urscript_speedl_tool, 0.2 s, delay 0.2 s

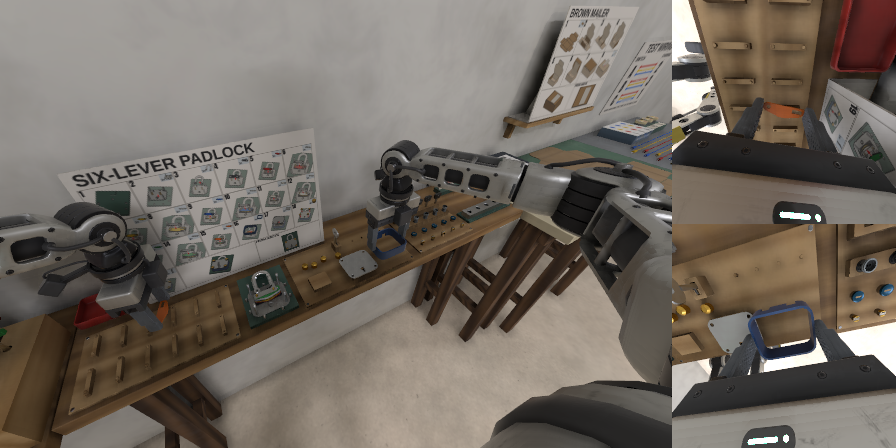R 126 426 454, 0 100 0, 88 0 47, 80. L -341 438 268, 0 100 0, -28 0 96, 55. Base. Camera 488, 0 64 77, 100 0 0

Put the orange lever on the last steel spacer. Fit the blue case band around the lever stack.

speedl(in_tool([0.020, -0.215, -0.094, 0.00, 0.00, 0.00]), a=5) # right
rq_move(85) # right
speedl(in_tool([-0.220, 0.073, -0.039, 0.00, -0.03, 1.61]), a=5) # left
rq_move(138) # left
set_base([0.000, 0.000, 0.00])
